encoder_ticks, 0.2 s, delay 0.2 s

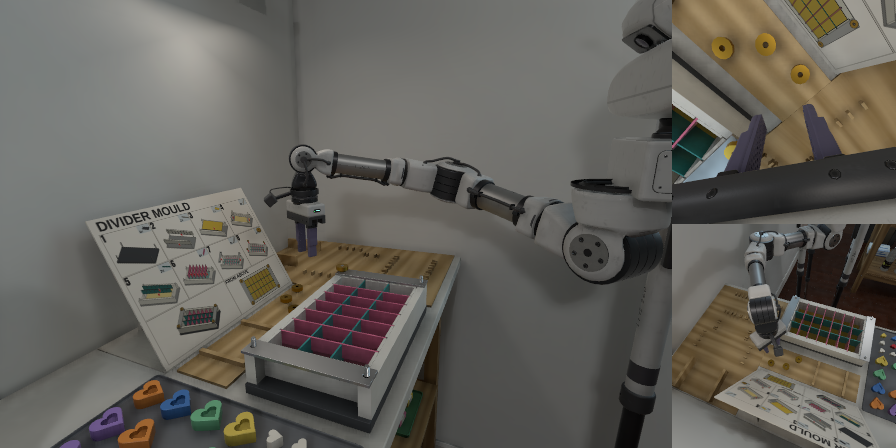R joints 42 101 -83 73 -81 100 -26, 842 -48 119, 0 1 -100, 86 -51 0, 41. Torso joints 579. Base. Camera 401 711 397, 42 -88 -24, -91 -42 -3
2527,3196,1105,2881,1124,3182,1747,41,579,0,0,2048

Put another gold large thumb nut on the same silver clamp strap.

2499,3192,1103,2833,1111,3189,1520,41,579,0,0,2048
